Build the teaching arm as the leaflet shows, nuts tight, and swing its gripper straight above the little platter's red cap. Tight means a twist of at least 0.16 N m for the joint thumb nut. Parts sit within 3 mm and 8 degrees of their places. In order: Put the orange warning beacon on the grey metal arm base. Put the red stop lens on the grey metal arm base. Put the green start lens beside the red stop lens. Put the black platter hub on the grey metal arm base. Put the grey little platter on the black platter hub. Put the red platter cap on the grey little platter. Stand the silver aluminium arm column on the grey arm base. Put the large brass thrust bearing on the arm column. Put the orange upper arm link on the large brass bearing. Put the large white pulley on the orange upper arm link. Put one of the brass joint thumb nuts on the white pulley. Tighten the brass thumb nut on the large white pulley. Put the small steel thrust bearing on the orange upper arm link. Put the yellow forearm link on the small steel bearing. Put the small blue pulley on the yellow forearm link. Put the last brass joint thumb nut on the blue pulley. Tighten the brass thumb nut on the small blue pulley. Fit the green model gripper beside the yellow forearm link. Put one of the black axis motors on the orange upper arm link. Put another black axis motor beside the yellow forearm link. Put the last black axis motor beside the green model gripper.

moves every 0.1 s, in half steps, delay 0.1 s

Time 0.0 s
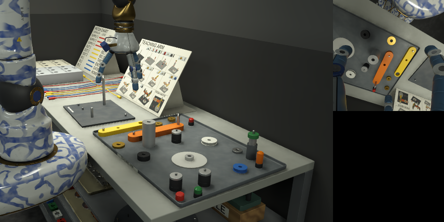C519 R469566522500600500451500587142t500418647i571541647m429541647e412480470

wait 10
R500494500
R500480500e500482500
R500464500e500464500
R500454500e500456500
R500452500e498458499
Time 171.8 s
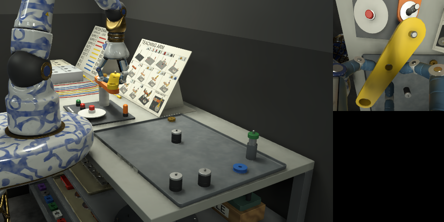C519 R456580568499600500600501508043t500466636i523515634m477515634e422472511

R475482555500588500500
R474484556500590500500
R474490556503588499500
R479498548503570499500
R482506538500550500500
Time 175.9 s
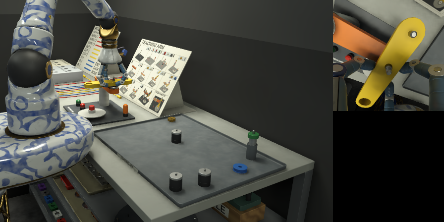C519 R447589591500600501547501412045t500465637i523516635m477516635e417481530

Rt500498502i503501499m497501499
Rt500495504i505502499m495502499
Rt500492508i512505508m489505508
Rt500495506i509504508m491504508
Rt500498502i506502506m494502506
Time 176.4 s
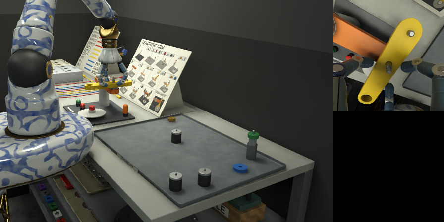C519 R447589591500600501547501412058t500459643i529518636m471519636e417481530

Rt500503496
Rt500501498i500499500m500499500
R500488500t500503497
R500472500t500502498i498499498m502498498
R506452494500498500500t500506493i495497494m505497494
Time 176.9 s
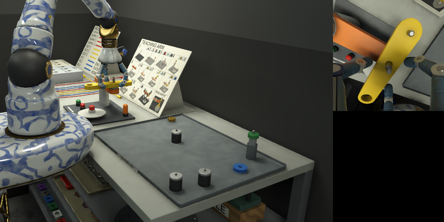C519 R447588591500600501547501412066t500459643i535520642m465521642e416480529

R515438485500492500500t500505494
R541450458500472500500i496498494m504498494
R569472433498452499500t500501498i497499496m503499496
R587494420498442499500t500501498
R589512416498438499500t500502498
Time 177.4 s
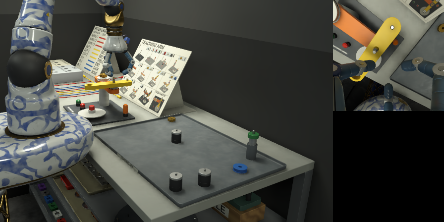C519 R455576583500600502564501423051t500466636i529517634m471517634e419475519

R590520415498438499500t500502500i498498499m502499499
R587522415498440499500t500502502i495497498m505497498
R590524415498438499500t500499500i501500500m499500500
R589524416498438499500t500500499
R587526415498438499500t500500498
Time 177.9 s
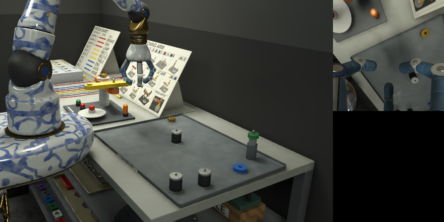C519 R477580562499600502594501465045t500468636i525515632m475515632e430474513

R587526415498438499500
R589524416501440498500
R589524416501438498500
R589524416499438497500
R589524416498438499500
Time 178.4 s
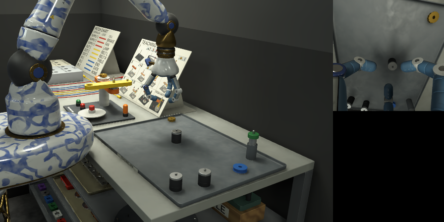C519 R503588537499600502596501527049t500467634i528516633m472516633e444477508

R589524416498438499500
R587524415499440497500
R587524415499440497500
R587524415499438497500
R589526416501438498500
